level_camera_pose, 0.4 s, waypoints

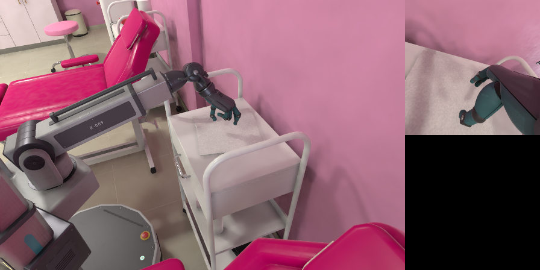R 48 630 856, 0 100 0, 96 0 -30, 68, tips 15 6 122, 24 89 122, 6 89 123, -9 31 78, -18 32 70. Camera 1453, -4 63 77, 100 7 0
R512657464500600500596500470068t500500500i500500500m500500500r500500500l500500500

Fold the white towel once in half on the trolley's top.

R512659465499600500583500444069t501499500l500500501
